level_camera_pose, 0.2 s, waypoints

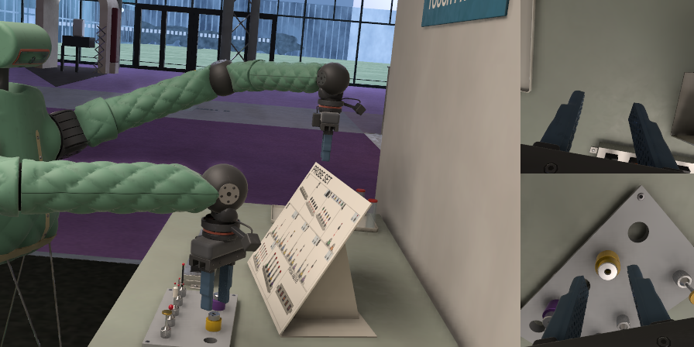R -45 464 1177, 0 100 0, -56 0 -83, 40. L 202 283 1833, 0 100 0, -4 0 -100, 46. Base. Camera 1375, 1 19 98, 100 -8 0
R489616544500600500444500417040 L550571708500600500496500400046 B500500500

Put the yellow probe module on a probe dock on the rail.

R489616544500600500445501416040 L550571708501600501497501400046 B500500501
